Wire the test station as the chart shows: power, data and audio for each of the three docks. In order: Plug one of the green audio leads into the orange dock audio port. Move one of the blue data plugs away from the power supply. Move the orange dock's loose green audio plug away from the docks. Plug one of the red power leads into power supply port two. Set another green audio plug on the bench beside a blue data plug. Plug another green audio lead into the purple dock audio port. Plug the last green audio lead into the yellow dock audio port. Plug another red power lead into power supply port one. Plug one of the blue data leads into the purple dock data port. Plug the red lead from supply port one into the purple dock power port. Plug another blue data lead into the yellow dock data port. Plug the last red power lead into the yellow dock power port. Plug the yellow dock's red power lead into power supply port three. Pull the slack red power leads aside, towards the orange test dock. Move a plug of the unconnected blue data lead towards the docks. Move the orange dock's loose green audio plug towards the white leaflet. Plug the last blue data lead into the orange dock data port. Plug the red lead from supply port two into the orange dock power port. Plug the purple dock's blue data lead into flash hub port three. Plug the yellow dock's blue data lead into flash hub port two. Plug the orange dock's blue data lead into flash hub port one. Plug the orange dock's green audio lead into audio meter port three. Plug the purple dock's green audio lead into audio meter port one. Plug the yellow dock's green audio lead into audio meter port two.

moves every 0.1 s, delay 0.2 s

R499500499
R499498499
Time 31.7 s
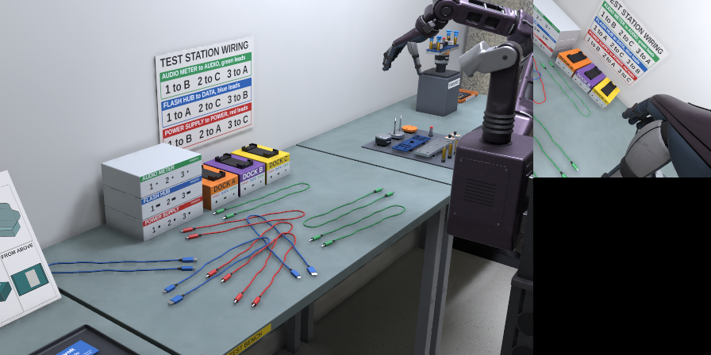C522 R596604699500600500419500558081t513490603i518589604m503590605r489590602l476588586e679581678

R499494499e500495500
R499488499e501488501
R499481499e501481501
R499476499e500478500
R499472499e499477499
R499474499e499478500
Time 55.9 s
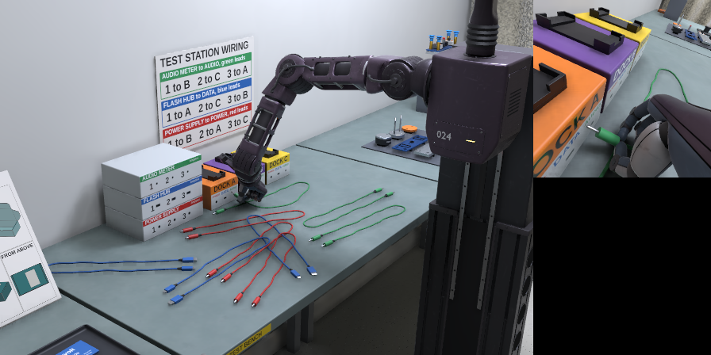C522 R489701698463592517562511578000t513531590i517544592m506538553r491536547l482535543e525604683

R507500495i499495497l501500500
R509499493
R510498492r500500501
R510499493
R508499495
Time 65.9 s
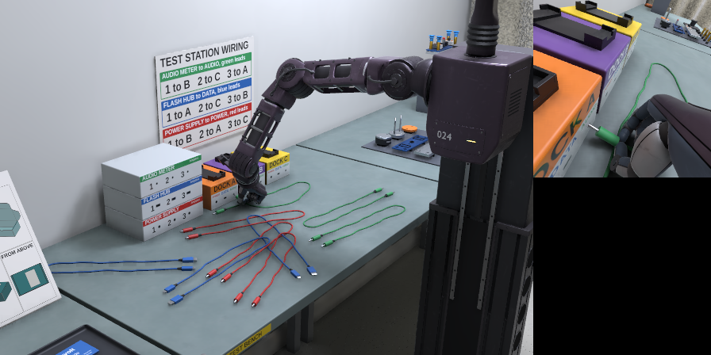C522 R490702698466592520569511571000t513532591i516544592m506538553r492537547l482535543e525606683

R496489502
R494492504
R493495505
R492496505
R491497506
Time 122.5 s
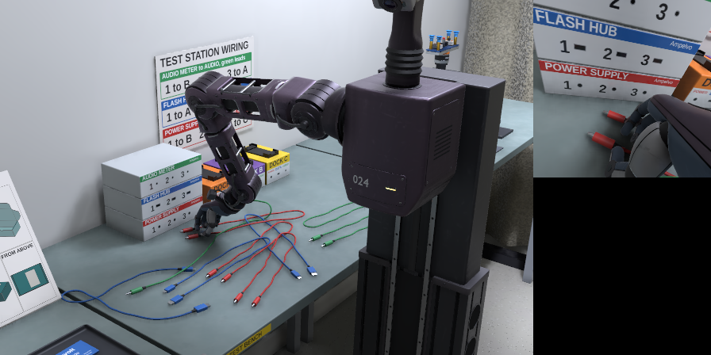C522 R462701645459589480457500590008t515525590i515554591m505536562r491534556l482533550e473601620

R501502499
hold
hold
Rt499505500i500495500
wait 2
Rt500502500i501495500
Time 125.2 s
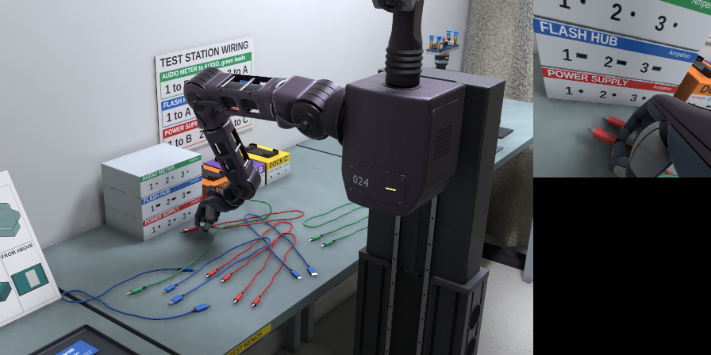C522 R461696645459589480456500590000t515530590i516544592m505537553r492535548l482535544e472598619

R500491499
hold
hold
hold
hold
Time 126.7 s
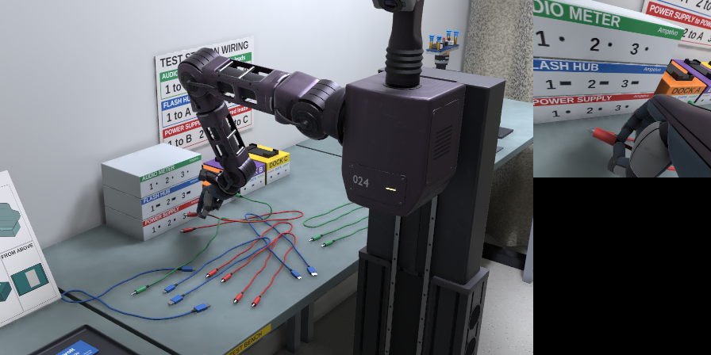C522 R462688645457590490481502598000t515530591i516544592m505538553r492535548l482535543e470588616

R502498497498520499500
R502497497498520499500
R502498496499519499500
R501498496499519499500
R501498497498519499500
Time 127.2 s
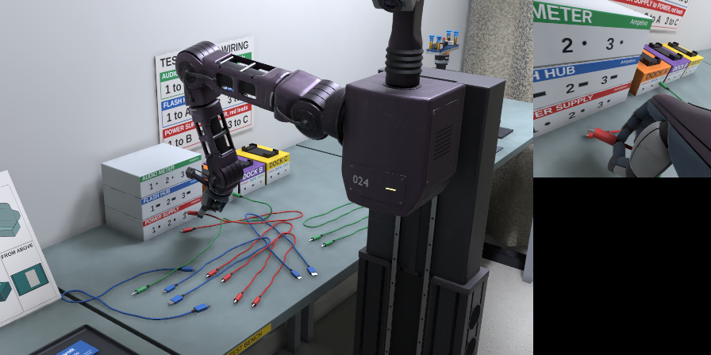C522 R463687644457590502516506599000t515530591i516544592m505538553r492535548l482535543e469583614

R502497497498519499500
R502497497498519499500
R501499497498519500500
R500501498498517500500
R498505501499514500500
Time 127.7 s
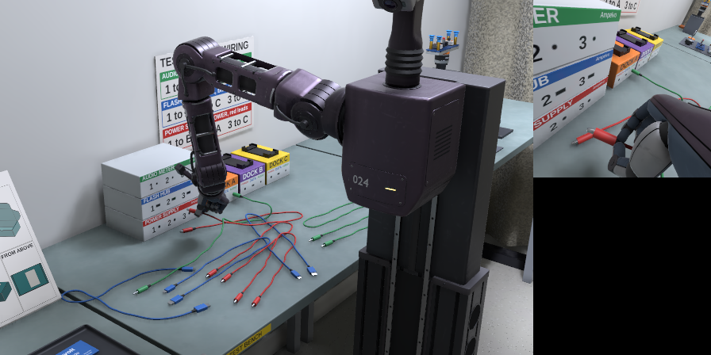C522 R463686643461591512545508589000t515530591i516544592m505538553r492535548l482535543e468580612

R495509503499511500500
R493514505499507500500
R491517507499504500500
R491518508500502500500
R491516507
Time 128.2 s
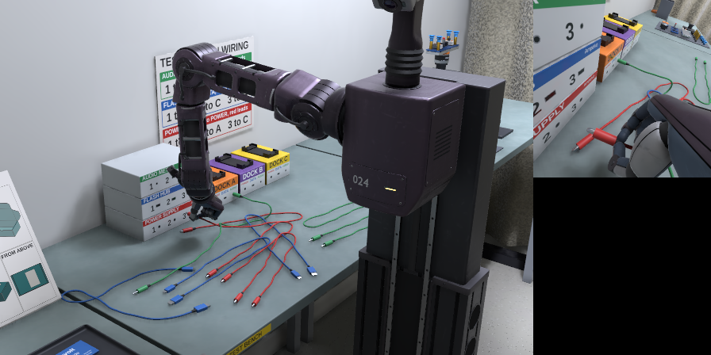C522 R461691645464591518565511576000t515530591i516544591m505538553r492535548l482535543e468583612

R494512505
R496507502
hold
hold
hold
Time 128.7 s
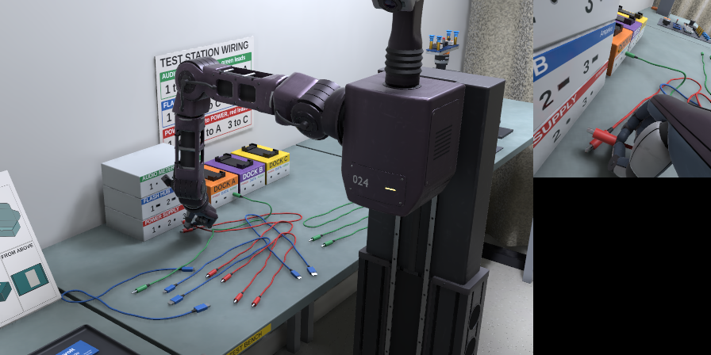C522 R457698648464591519566510575000t515530591i516544591m505538553r492535548l482535543e468591615

hold
R498501501500501500500
R496502503500502500500
R494503505500503500500
R492502506500503500500
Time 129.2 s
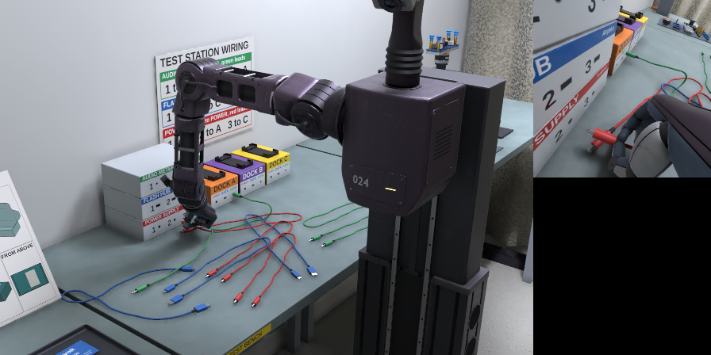C522 R457698648464591519566510575000t515530591i516544591m505538553r492535548l482535543e468591615

R492501506500502500500
R493500505
R495500504500501500500
R495500503
R497500501
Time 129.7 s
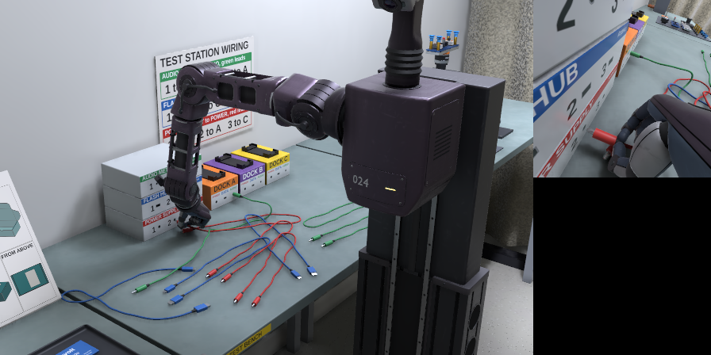C522 R453699652465592520569511572000t514530591i516544591m505538553r492535548l482535543e469593616

R497499501t501506497
Rt501507497i501494497
Rt502508496i502493496
Rt502509496i502492496r500501499l500500499
Rt502510495i502491495
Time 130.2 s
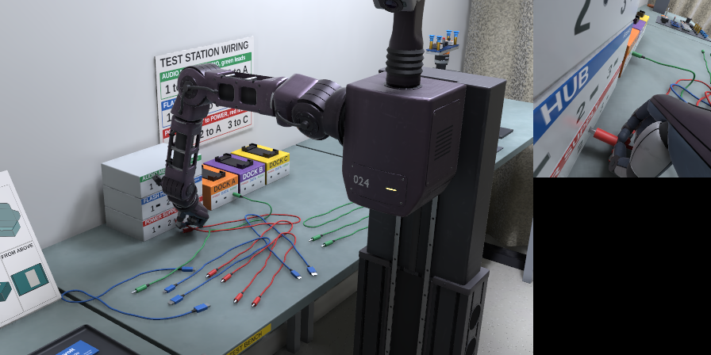C522 R452699652465592520569511571000t514530590i516544591m505538553r492535548l482535543e469594616

Rt502511494i502490494
Rt503515491i503486490
R498497500t503516490
Ri503485489
R497496500t503516490
R496496501
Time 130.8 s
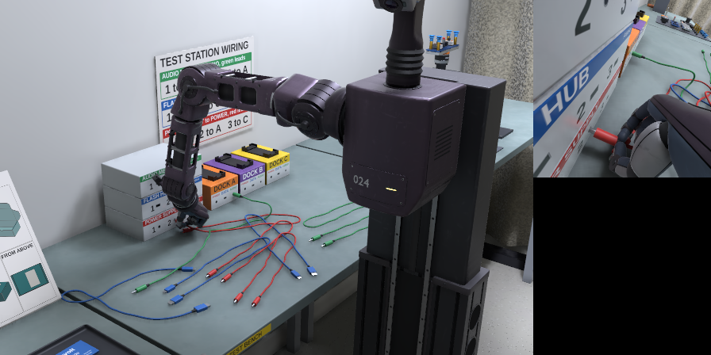C522 R452699652465592520569511571000t514531591i516544592m505538553r492536547l482535542e469594616

R494496503
R492497504
R490497504
R490498504
R489498504
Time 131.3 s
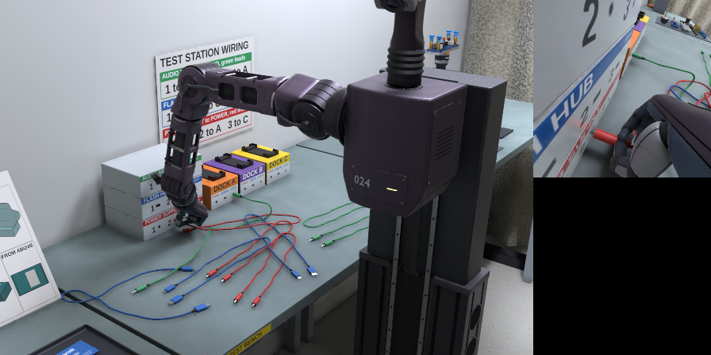C522 R451698653466592520570511571000t513531590i516544592m505538553r492536547l482535542e469594616

hold
hold
R494498502t503515491i503485490
R495498501t503513492i503487491
R498498499t503512493i503488492
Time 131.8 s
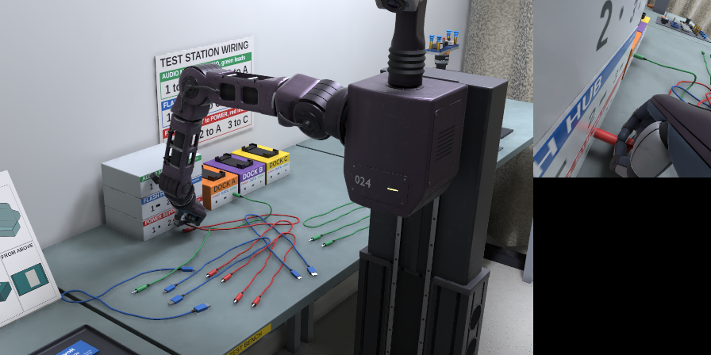C522 R450698653466592520570511571000t513532590i516544592m505538553r492536547l482535542e469595616

R501498498t503511494i503489493
R502498497i502489493
R503498497t502510495i502490494
R503498497
hold
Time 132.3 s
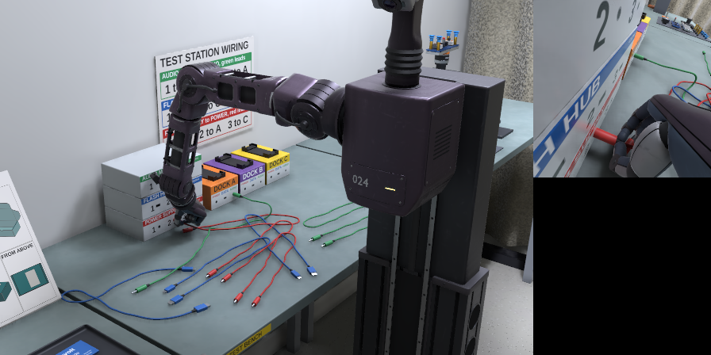C522 R450698653465592520569511571000t514531591i516544592m505538553r492536547l482535542e469593616

hold
hold
R501499498
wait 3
Rt502509495i502491494
R503499498t501504497i501497497m500499503r500499501l501499502
R503499497t501498499i500505499m500498505r500498505l501498505
Rt500495499i499509499m500499508r500498508l501498507
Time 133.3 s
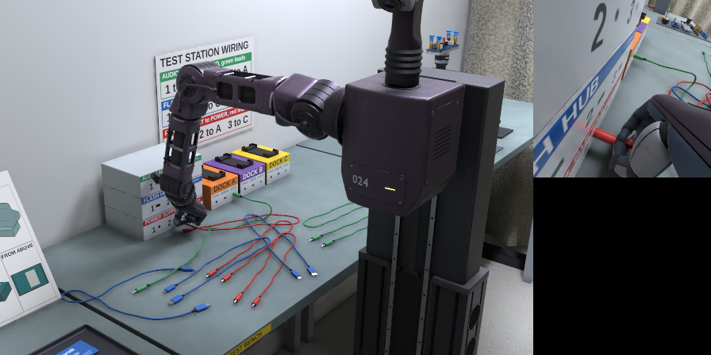C522 R450698653465592520569511571000t514531591i516544592m505538553r492536547l482535543e469593615

Rt499494500i498509500l500499505
Rm500501504
Rt500498500r500500502l500500501
hold
Ri500499500
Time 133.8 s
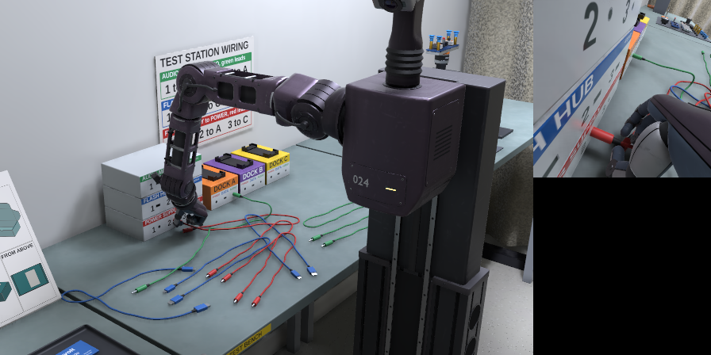C522 R451698653465592520569511571007t514525590i515554592m505537562r492534555l482533549e469593615

Ri500499500
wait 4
R502496499
R504492497
R507484494
R511477491
R514473488
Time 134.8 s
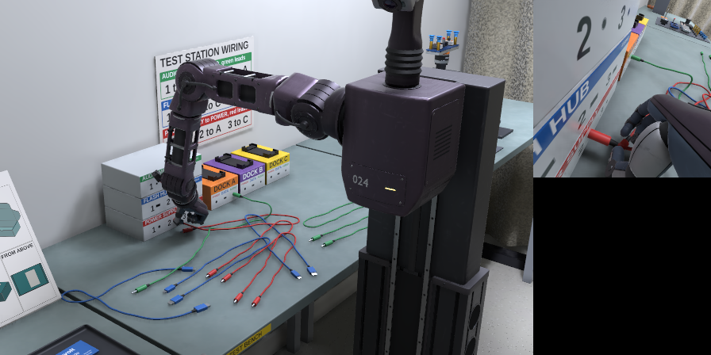C522 R452696652465592520569511572007t515525590i515553592m505537562r492534556l482533550e469592615

R515473486
R513478489
R509486492
R505493496
hold
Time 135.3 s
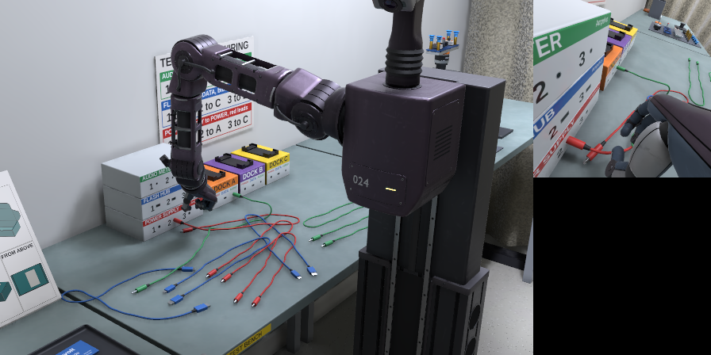C522 R458685647465591520569511572007t515525590i515553592m505537562r492534556l482533550e467578610

hold
hold
B499501501
B494504504
B487508507
B480512511
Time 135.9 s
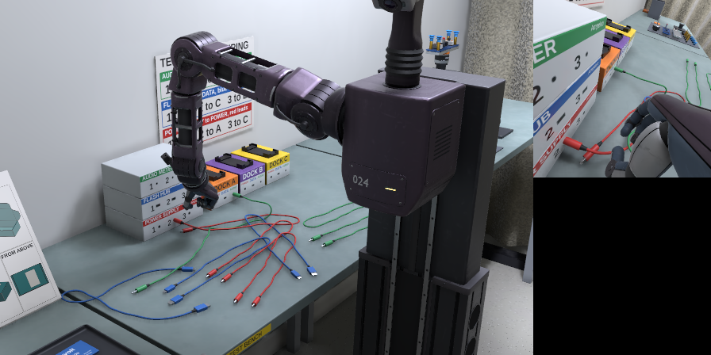C522 R459683646465592520569511571007t515525590i515553592m505537562r492534556l482533550e467576609

B473517515
B467521519
B461524522
B456527524
B452529527
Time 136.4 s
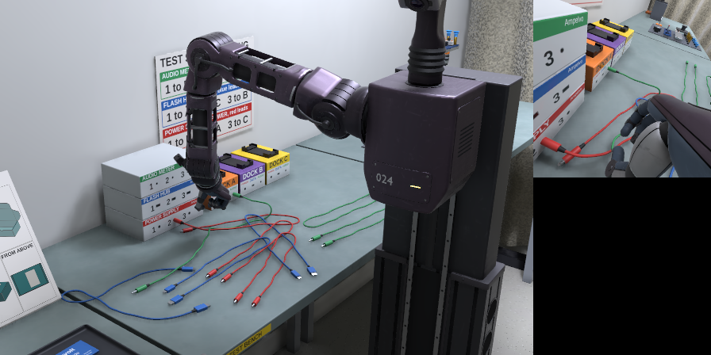C522 R468683645464592518566510575007t515525590i515553592m505537562r492534556l482533550e478576609

B448531529
B445533531
B442535532
B441536533
B439537534
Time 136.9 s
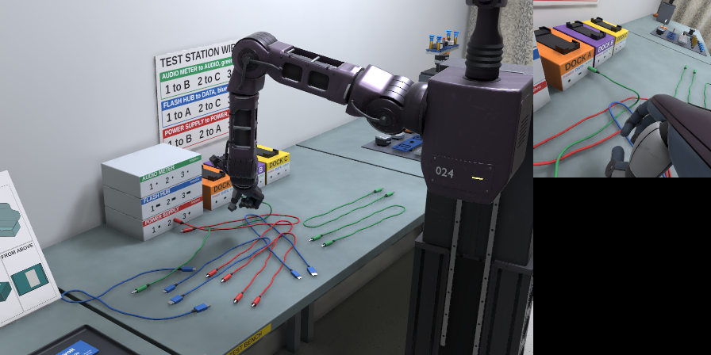C522 R489683645463592515557510581007t515525590i515553592m505537562r492534556l482533550e503576610

B440536533
B440536533
B443535532
B445533531
B449531529
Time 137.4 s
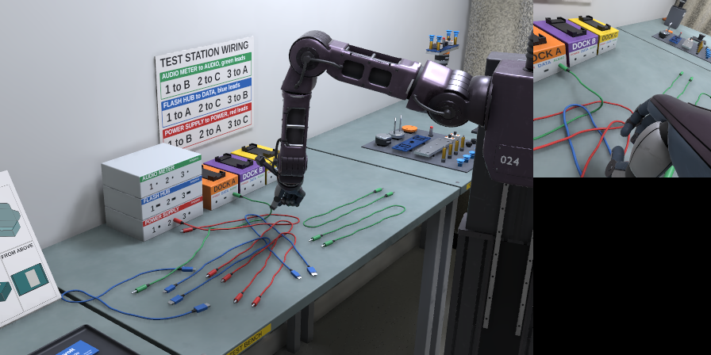C522 R514683648461592510547511588007t515525590i515553592m505537562r492534556l482533550e533576614

B453529527
B456527525
B462523521
B468520518
B474517515
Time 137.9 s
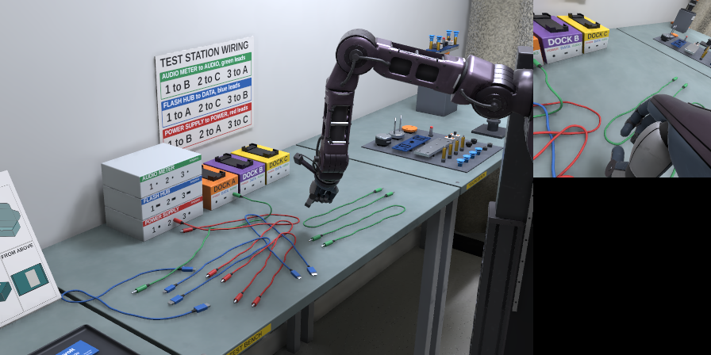C522 R535683652460592505537511592007t515525590i515553592m505537562r492534556l482533550e557576621

B481512511
B487508507
hold
hold
hold
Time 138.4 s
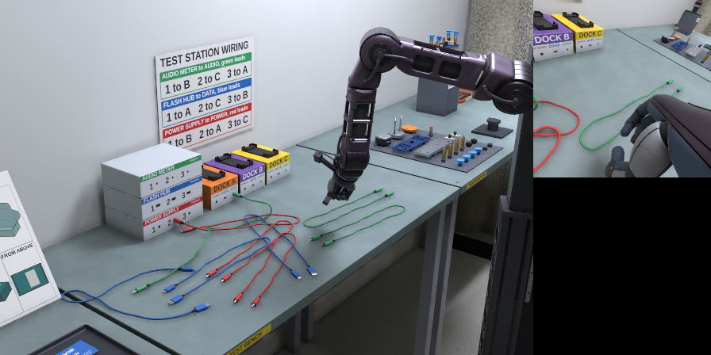C522 R545683655460592503532511594007t515525590i515553592m505537562r492534556l482533550e568577625

hold
hold
R503499499500498500500
R502500497500496500500i500501500
R502500495501492501500
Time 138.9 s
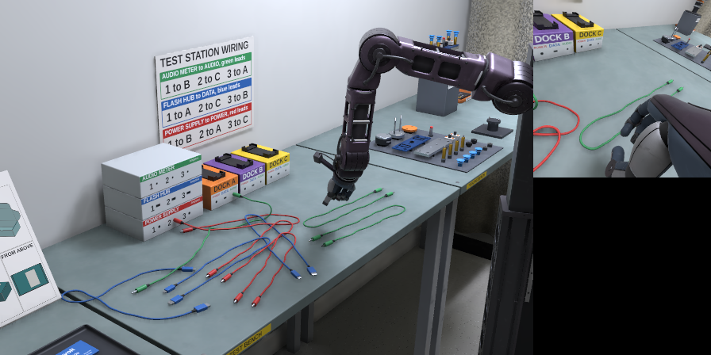C522 R544683655460592503532511594007t515525590i515553592m505537562r492534556l482533550e568576625

R504500493502489501500t500499500
R505501492502485501500
R506501491502483501500
R506501491502482501500
R506501490502481501500
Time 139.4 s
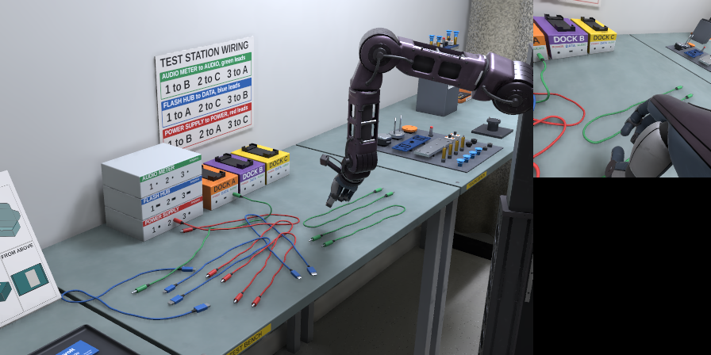C522 R545683652459591499517509598008t515525590i515554592m505537562r492534556l482533550e568577625

R505501489502481502500
R506501489502480502500
R506501490501481502500
R505500490501481502500
R505501489501481502500
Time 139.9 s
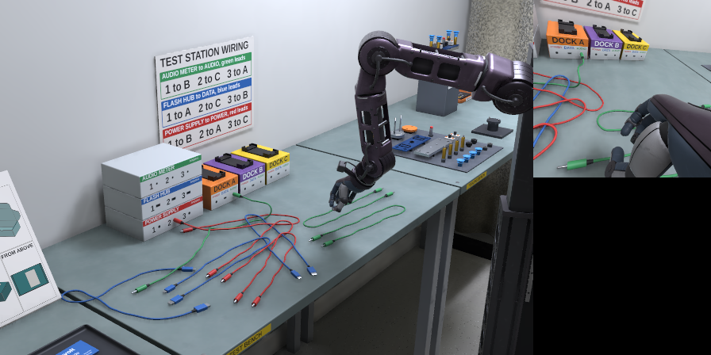C522 R548684647459591488483505598009t514524590i515554592m505537562r492534556l482533550e568579626

R506501489501480502500
R506502490501481502500
R505504491501483502500
R504509492501485502500
R503514493500488502500
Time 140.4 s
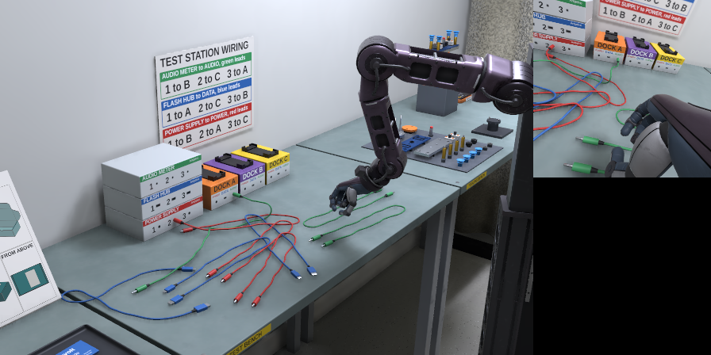C522 R550685642463590476450502587009t514524590i515554592m505537562r492534556l482533550e567582628

R502518495500492501500
R502518497500496501500
R502515499
R501510499
R501505499
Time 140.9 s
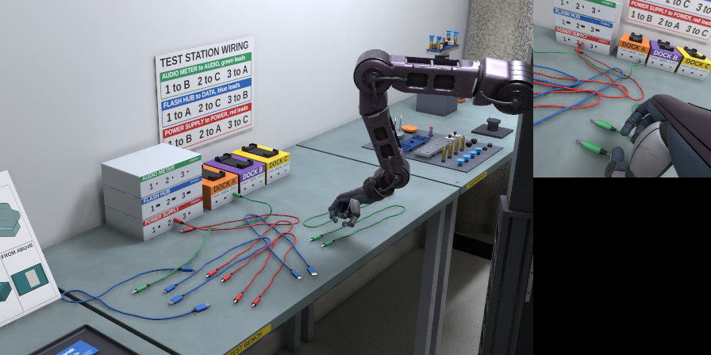C522 R552692639466589470435500576009t514524590i515554592m505537562r492534556l482533550e567591631

hold
hold
hold
R497502499500499500500
R494506497
R491510496500498500500
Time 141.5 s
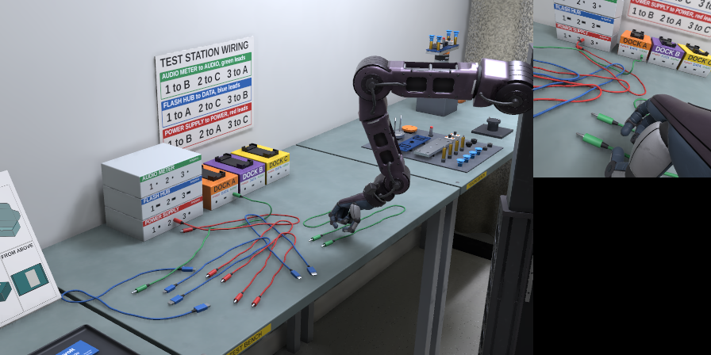C522 R552695639465589470435500576009t514524590i515554592m505537562r492534556l482533550e567594632

R489513496
R492514497
R496513498501499500500
R500510499
R500506499
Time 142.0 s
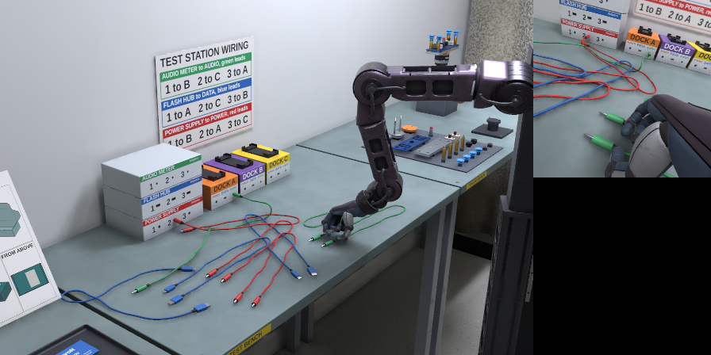C522 R547700637466589469433500575009t514524590i515554592m505537562r492534556l482533550e567598634

hold
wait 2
Rt500500501
Rt500505500i500495500
hold
R501501499t500504500
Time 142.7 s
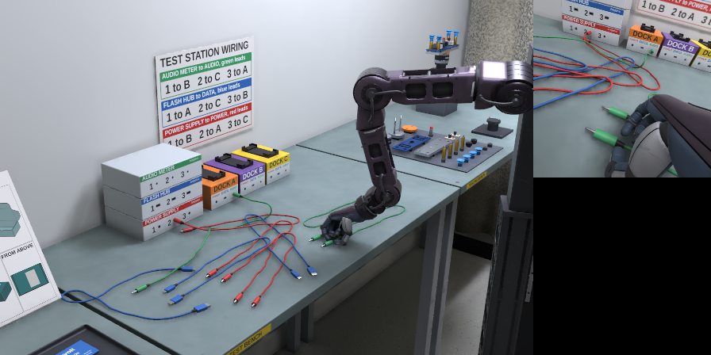C522 R547703637466589470433500574009t515524590i515554591m505537562r492534556l482533550e568601635

Ri501495500
R501500499
Rt500497500i501495500
Ri500495500
Rt499500500i500499500
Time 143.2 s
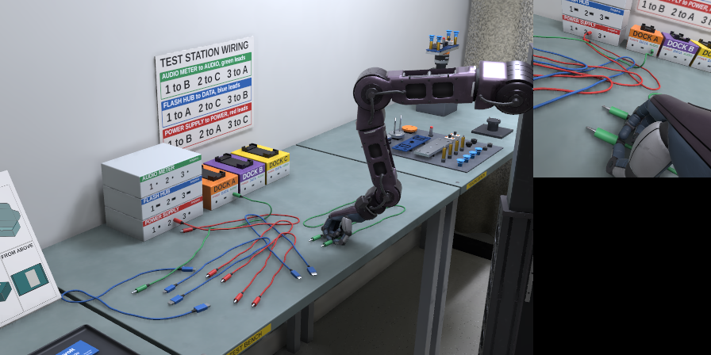C522 R547703637466589470433500574001t515528590i516547592m505537562r492534556l482533550e568601635

Rt500504499i500498498m500500499r500500498l500500499
Rt500507498i501497497m500500497l501500498
Rr500500497
Rt500504499i501497499m500500497l501500498
Rt500502499i500498499m500500497r500500498l500500498
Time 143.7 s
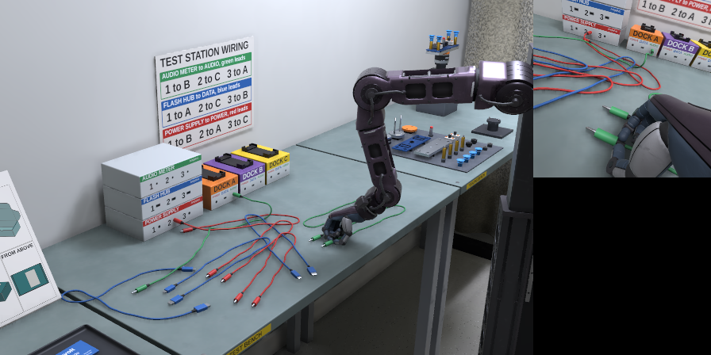C522 R547703637466589470433500574001t515528590i516545591m505537561r492534554l482533549e568601635

Rr500500498
Rl500501499
Rt500503499i501497498r499501499
R501498500t500504499i501496498m500500499r499501499l500501499
R501495500t500505499m500500498r500501498l500501499
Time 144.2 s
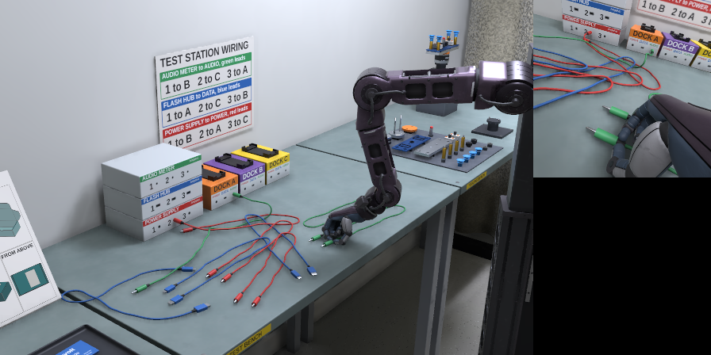C522 R547703637466589470433500574000t515528590i516545591m506537557r492534551l482533546e568601635

R501488499l500501498
R501481499i501495498m500501498r500501498
R501474499t501505498
R501471499
R500475499
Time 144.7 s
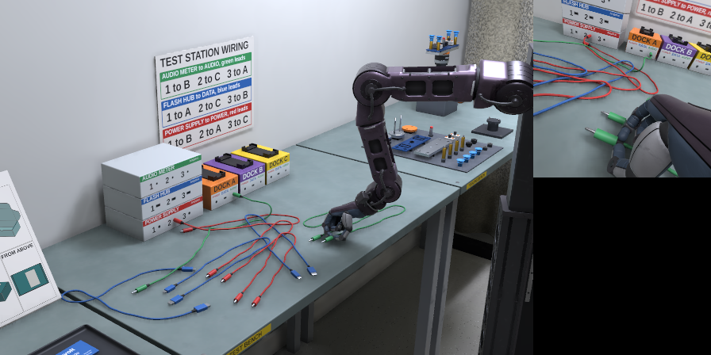C522 R547700637466589470433500574000t514528591i516545592m506537555r492535549l482534545e567597633

R500483499
R501491500
R501496500
hold
hold
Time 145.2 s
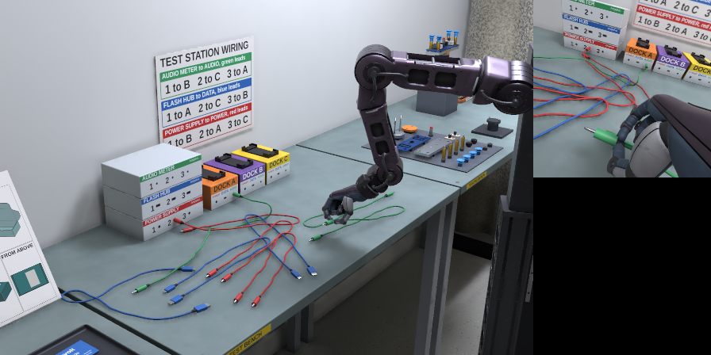C522 R547689637466589470433500574001t515528591i517545592m506538554r492536549l482535544e567587629

R501500499
R501500498500501500500
R500500495500504500500
R499500491500508500500
R498500486500512500500
R497499482500515500500t500505498i500496498r500500499l500500499
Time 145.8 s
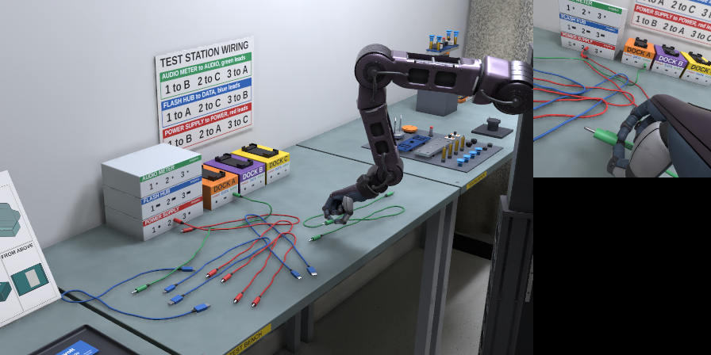C522 R547689637466589471434500576001t515528591i517545592m506538554r492536549l482535544e567587629

R496499480500517500500
R497501480500517500500
R497503481500516500500
R498507484500513500500
R499514488500510500500
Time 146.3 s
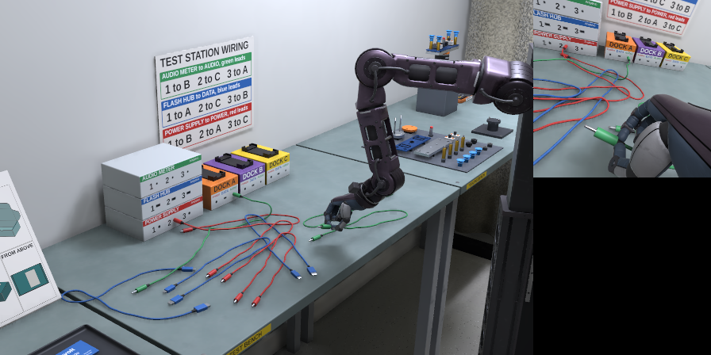C522 R545689628459589481459500591000t514530590i516544592m506538554r492535548l482535543e567587629

R500519494500506501500
R500522497
R501521499
R501518500
R501512499
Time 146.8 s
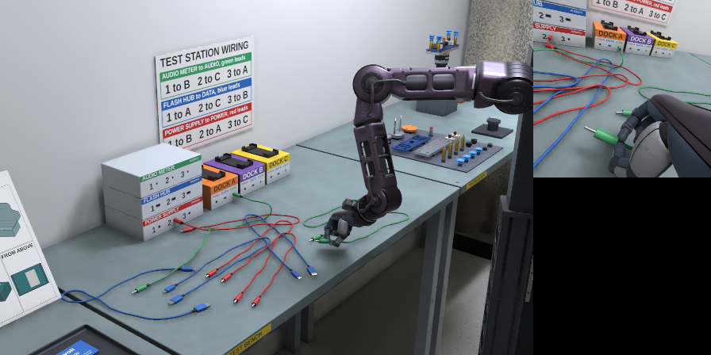C522 R544698624456589487471500596000t514530590i516544592m506538554r492535548l482535543e567598632

R501507499
R501503500
R501502500
hold
hold
